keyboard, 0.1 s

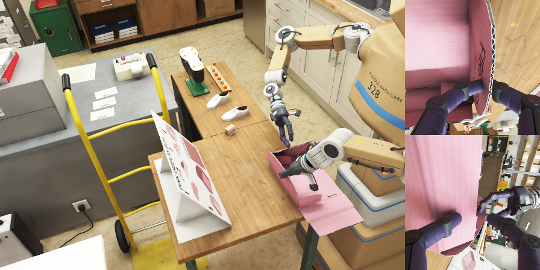R 241 916 948, 12 30 -95, 10 -95 -29, 32, tips 0 -22 145, 0 27 147. L 217 937 800, -26 86 45, -93 -10 -35, 0, tips 0 21 144, 0 8 139. Base. Camera 1026, -7 67 74, 99 10 0

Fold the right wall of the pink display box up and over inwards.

R> a2 f5 w6 i1 z7 thumb 0 -2 1
